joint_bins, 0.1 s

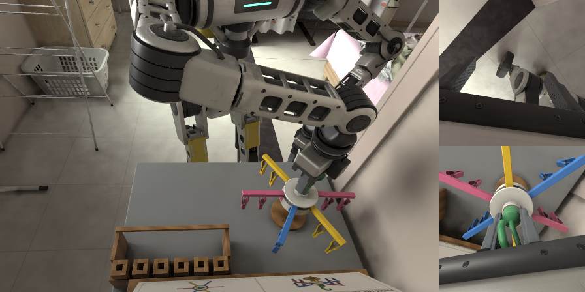R joints 97 17 -105 87 -83 77 -125, 459 -35 949, 0 0 -100, -23 97 0, 26. L joints 48 54 -118 108 -147 48 -81, 218 250 642, 0 0 -100, 26 -97 0, 110. Torso joints 434. Base. Camera 642 -372 1405, -57 34 -74, 43 90 7

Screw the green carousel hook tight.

128 128 127 128 128 128 157 0 128 128 128 128 128 128 128 255 128 128 128 128
